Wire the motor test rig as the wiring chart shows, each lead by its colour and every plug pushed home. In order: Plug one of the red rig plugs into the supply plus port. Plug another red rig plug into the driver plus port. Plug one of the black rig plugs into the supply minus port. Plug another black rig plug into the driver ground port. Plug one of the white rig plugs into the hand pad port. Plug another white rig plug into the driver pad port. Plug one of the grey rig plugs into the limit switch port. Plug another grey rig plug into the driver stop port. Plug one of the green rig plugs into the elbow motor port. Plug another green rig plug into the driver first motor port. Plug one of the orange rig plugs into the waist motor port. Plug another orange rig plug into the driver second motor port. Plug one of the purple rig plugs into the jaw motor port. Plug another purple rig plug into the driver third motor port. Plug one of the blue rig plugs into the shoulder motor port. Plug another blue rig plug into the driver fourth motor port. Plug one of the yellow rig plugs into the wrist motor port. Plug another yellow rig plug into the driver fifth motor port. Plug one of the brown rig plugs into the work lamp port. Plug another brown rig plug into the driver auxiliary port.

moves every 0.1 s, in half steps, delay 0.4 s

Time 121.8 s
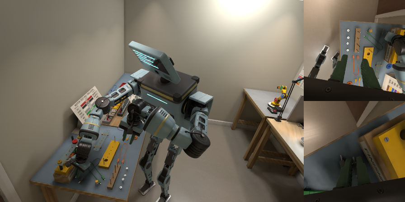C529 R398729419472595486411481542011e423647497 L476651414478598500408480533030e555624388

R512418525478518462500 L471468521485510518500
R510420524478518462500 L473470520486508517500
R503422520480516469500e470478560 L477476515488506514500
R498422513485514477500 L481482513490506510500
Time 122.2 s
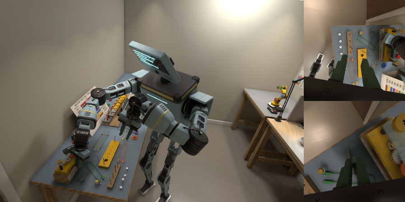C529 R402710421487597478414501551011e413637508 L470645418467594492414473543030e552621389

R493424507488512482500 L486486510491504509500
R486424502491510489500 L490490508495504507500
R484424501491510491500 L491490506495504507500
R484422501491510491500e495470518 L491490506495502507500
